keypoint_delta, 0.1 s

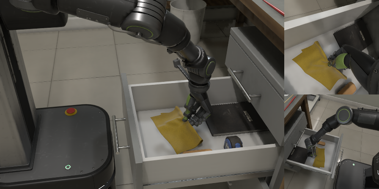R 144 709 834, -52 81 -27, 72 59 37, 0, tips 16 46 112, 25 59 112, 6 59 114, -11 54 112, -28 55 99. Camera 752, 0 59 81, 100 1 0

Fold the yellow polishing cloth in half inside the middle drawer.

R512503493491500519493500515t502508497i500496498m500497499r500501500l500500500
